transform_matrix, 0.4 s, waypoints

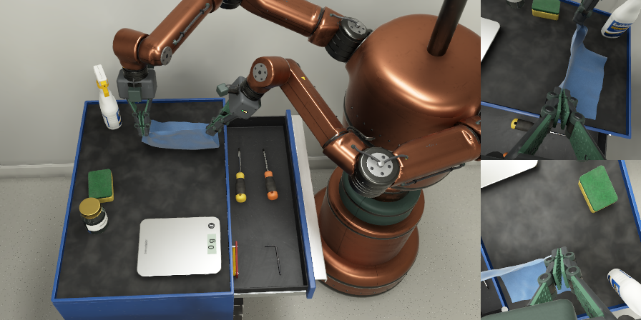R 663 -510 234, 15 14 -98, 66 -75 -1, 2. L 528 -368 233, 39 -40 -83, -71 -71 0, 1. Camera 1183 295 1369, -45 -38 -81, -67 74 2
right matrix: 0.732 0.664 0.150 0.663 0.649 -0.747 0.142 -0.510 0.206 -0.007 -0.978 0.234; gripper: 0.002
left matrix: 0.589 -0.707 0.390 0.528 -0.586 -0.707 -0.396 -0.368 0.556 0.004 -0.831 0.233; gripper: 0.001

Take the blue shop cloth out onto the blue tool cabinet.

right matrix: 0.724 0.673 0.149 0.702 0.658 -0.739 0.144 -0.472 0.207 -0.006 -0.978 0.174; gripper: 0.000
left matrix: 0.594 -0.707 0.383 0.567 -0.594 -0.707 -0.384 -0.330 0.542 0.001 -0.840 0.173; gripper: 0.000
